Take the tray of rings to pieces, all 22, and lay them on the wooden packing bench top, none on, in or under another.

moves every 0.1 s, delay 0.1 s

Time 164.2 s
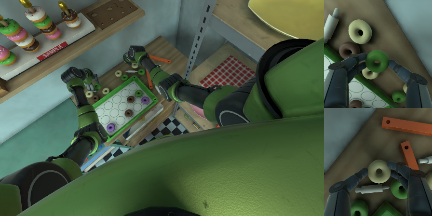C572 R450704406502594535600500495044t500470645i512528646m488533647e514630316 L387701358501600499505501600046t500531645i512468647m488468646e427642264

hold
L501505499
hold
hold
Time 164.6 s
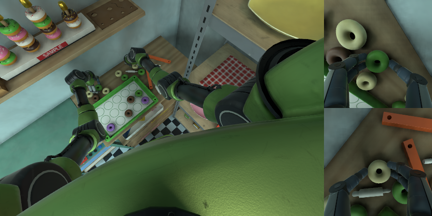C572 R450707407502593536600500495044t500470645i512528646m488533647e514629318 L387708359500600500505500600046t500531645i512468647m488468646e426641265

hold
Rt500504500i500498500m500495500 L501499499t500496499i500503499m500504499
R501498499t500501500i500500501m500500501 L501498499t500501500i500501500m500501500
R501497499t500499500i500502500m500502500 L501497499t500502500i500498500m500498500
R501494498t500497500i500503500m500503500 L501493499t500502500i500497500m500497500
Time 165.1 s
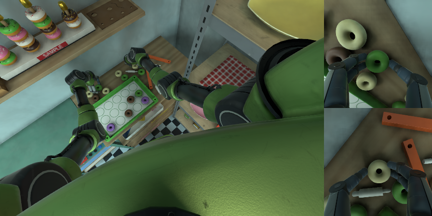C572 R450707407502593535600500495045t500469645i512529646m488534647e514628318 L386708359500600500505500600047t500532645i512468646m488468646e426641265

R501482497t500496499i500504499m500504499 L502479497t500503500i500496500m500496500
R501470493t500491500i500509500m500507500 L504466492500501500500t500508500i500492500m500492500
R500467478t500484500i500517500m500515499 L511466478500506500500t500516500i500485500m500485500
R500473460t500484501i500517501 L518475462500512500500t500516500i500485500m500486500
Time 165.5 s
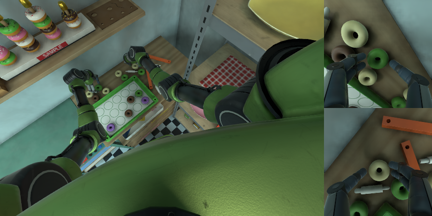C572 R450703406502593535600500495054t500465645i512533646m488538647e515631315 L387702358500600500505500600056t500536645i512464647m488463646e427642264

R500484445t500488500i500513500 L524487447500517500500m500490500
R500491438m500504500 L528494439500520500500t500505500
R499497435 L530498434500521500500
R499499435t500499500 L530500433500521499500
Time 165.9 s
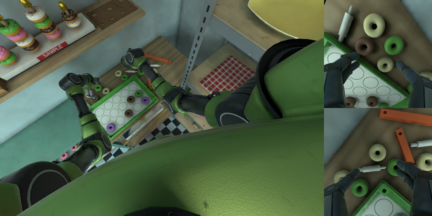C572 R450696391502593536600500495084t500449645i512550647m488551646e520640303 L393696344500600501521499598085t500552645i512450647m488450647e432648251

R499500435 L531501433499521499500
R499500435 L531501433499521499500
R499500435500500500500 L531500433499521500500
R499500435 L531500432499521500500
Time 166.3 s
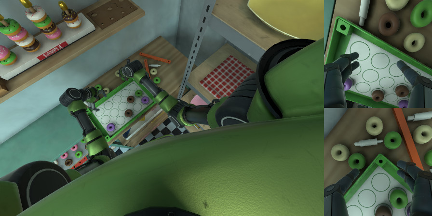C572 R449696370502593536600500495086t500448645i512551646m488552646e527648288 L403696323500600501544499590086t500552645i512449647m488450647e441653234

R499500435 L531500432499521500500
R499500436 L531500434499520499500
R499500441 L529500438499519499500
R500500449 L525500446500517499500
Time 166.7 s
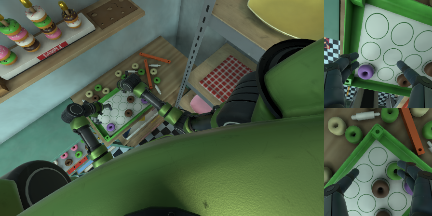C571 R448696349502593536600500495086t500448645i512551646m488552646e534651277 L413696301500600501564500577086t500552645i512449647m488449647e452653218

R500500466 L517500463
L509500481500506500500
L504500494499502500500
hold
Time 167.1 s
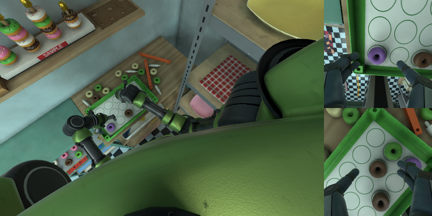C571 R448696336502593536600500495086t500448645i512551646m488552646e539653273 L419696287500600501574499567086t500552645i512449647m488449647e460651209

hold
R501499499
R501505499t500509500i500491500m500491500 L500506498t500491500i500508500m500508500
R501517499500501501500t500513500i500487500m500488500 L500517498t500487500i500512500m500512500
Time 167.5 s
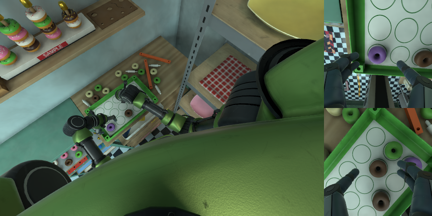C571 R448696336502593536600500495086t500448645i512551646m488552646e539653272 L420696287500600500575500567086t500552645i512449647m488449647e460651208

R501526499t500512500i500488500m500488500 L500525498t500487500i500512500m500512500
R501528500t500512500i500488500m500488500 L500527499t500488500i500512500m500512500
R501522500t500512500i500488500m500488500 L500521500500500501500t500488500i500512500m500512500
R501514499t500507500i500494500m500493500 L500513500t500499500i500501500m500501500
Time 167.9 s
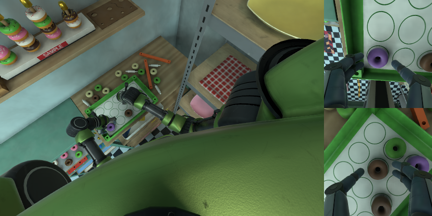C571 R448703336502593536600500494060t500461645i512538646m488539647e539653272 L419703287501600500575500567059t500538645i512462647m488462647e461651208

R501507499i500497500 L501506499t500496499i500503499m500503499
Rt500506499i500496499m500496499 Lt500493499i500505499m500506499
Rm500495499 L501501499500500500500t500490498i500508499m500508499
Rt500508498i500494499m500493499
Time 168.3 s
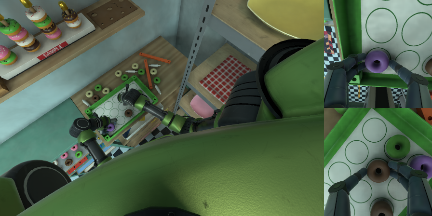C571 R448706336502593536600501494047t500468645i512531646m488533646e539653272 L419707287500600500575500567048t500532645i512467646m488467646e461651208

Rt500509498m500492499 Lt500492498i500507499m500507499
Lt500492499
R501500499 L501498500
R501492499 L500491499
R503481500 L500481501
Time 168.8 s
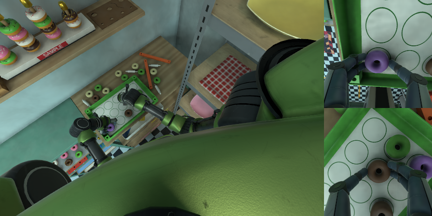C571 R448706336502593536600500494044t500469645i512529646m488533646e539653272 L419706287500600500575500567047t500531645i512468646m488468646e461651208

R513469504500502501500 L500470512500499500500
R527464509500503501500 L500466527500498500500
R544472515500505500500 L499473546500496500500
R556484521500507500500 L499485560500494500500
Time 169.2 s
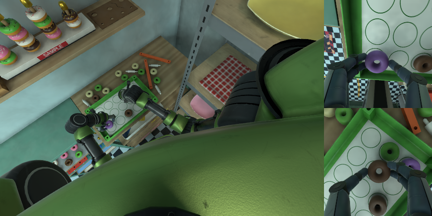C571 R453697338502593535600501492044t500470645i512529646m488533646e541653271 L419698292500600500574500568047t500531645i512468646m488468646e459652210

R560494523500508499500 L498494569500493500500
R558499521500507499500 L498498572500493500500
R554500519501506499500 L498498572500494500500
R552500518501506500500 L498499572501494500500
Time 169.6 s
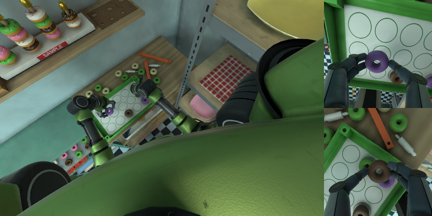C571 R472694345505594535599501484044t500470645i512529646m488533646e549653266 L418695314500600499569501573047t500531645i512468646m488468646e447653224

R551499518501507500500 L498499571501493500500
R551499518500507500500 L498499572501493500500
R551500518500507499500 L498499572501493500500
R551501519500506499500 L498499572501494500500
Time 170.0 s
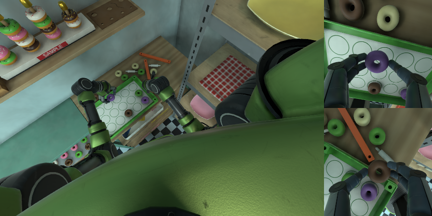C571 R488694351507594535597501477044t500470645i512529646m488533646e554653261 L417696338500600498563501578047t500531645i512468646m488468646e439651243

R550505518501506499500 L498499571501494500500
R547510516501506499500 L498501569501494501500
R535520512 L498513560502494501500
R521529507 L498526547502495501500
